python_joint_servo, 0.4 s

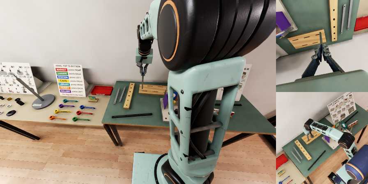R joints -40 16 -28 95 5 53 12, 561 139 241, 31 0 -95, 0 100 1, 3. Torso joints 280. Base. Camera 1 140 617, 70 4 -72, 6 -100 0
arm.servo_j([-0.704, 0.286, -0.495, 1.659, 0.080, 0.925, 0.212])
arm.gripper.move(0.003)
torso.move(0.280)
base.move(0.000, 0.000, 0.000)

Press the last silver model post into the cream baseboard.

arm.servo_j([-0.720, -0.029, -0.525, 2.006, -0.095, 0.867, 0.249])
arm.gripper.move(0.000)
